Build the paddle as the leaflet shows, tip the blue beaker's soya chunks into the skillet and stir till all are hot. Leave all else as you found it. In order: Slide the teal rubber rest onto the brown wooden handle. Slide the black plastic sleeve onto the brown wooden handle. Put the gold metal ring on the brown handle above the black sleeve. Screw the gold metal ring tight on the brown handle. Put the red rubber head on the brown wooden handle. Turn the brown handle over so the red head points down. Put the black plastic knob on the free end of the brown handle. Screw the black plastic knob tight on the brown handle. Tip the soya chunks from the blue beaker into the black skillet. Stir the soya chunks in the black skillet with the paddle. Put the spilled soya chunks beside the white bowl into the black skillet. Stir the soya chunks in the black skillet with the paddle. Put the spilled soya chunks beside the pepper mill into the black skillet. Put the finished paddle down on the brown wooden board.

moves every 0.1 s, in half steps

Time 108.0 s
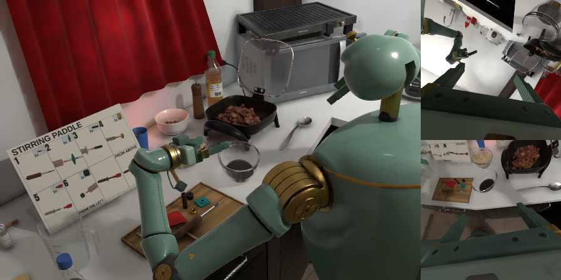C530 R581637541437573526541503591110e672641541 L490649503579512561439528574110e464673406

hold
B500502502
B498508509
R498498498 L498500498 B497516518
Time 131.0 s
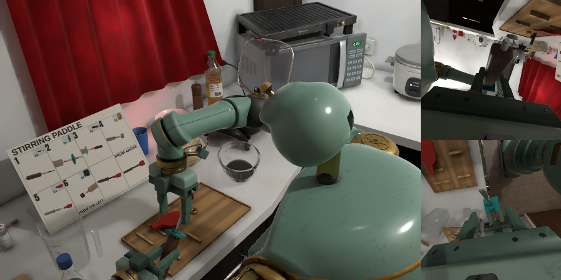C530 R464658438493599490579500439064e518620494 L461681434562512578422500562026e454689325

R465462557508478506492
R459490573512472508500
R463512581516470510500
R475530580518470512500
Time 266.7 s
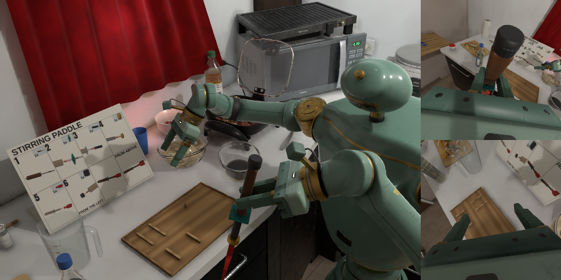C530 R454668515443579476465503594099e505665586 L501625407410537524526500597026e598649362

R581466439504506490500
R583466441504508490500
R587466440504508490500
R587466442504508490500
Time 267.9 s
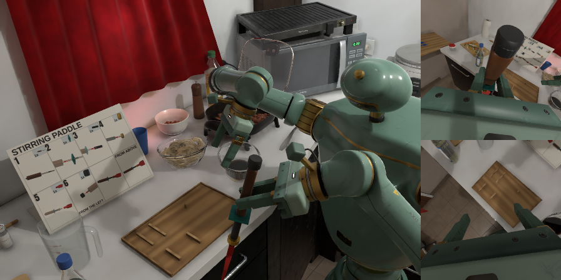C530 R492651488451586489477500597099e499627561 L501625407410537524526500597026e598649362

hold
hold
hold
R502500502
hold
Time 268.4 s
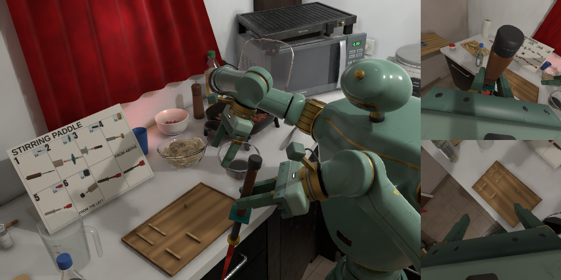C530 R492651488451587488477500597099e499627562 L501625407410537524526500597026e598649362

hold
hold
hold
B500499497
B499498490
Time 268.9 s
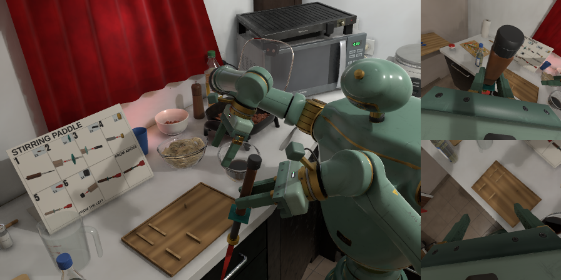C530 R492651489451587489477500597099e499627562 L501625408410537525526500596026e597649362

B499498482
B498497474
B498496467
B497495461
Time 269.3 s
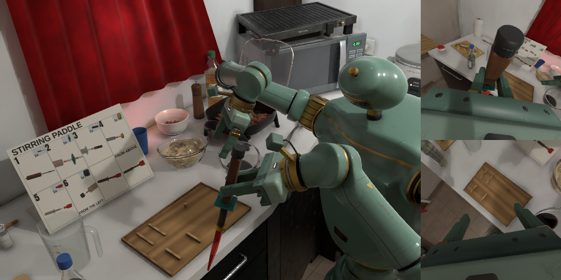C530 R492651501450587493486500599099e504627572 L493624420413537532534500594026e587649366

B497494454
B496493447
B496492441
B496492436
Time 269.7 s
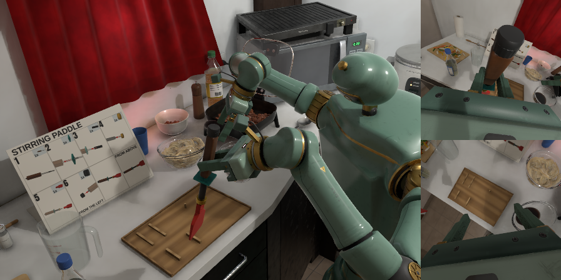C530 R495651525450587501502500600099e517627592 L482624444419537546549500587026e567649375

B495491432
B494491427
B494490424
B495490421
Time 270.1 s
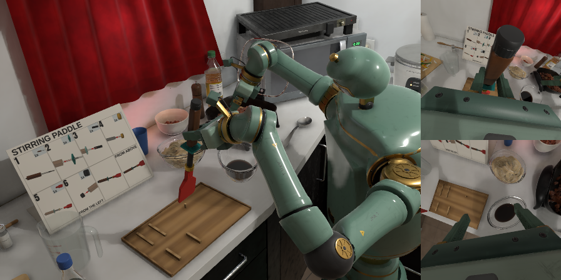C530 R504651556451587512524500597099e540627615 L474624480431537563567500574026e542649393

B495490419
B494490417
B493489416
B494489416
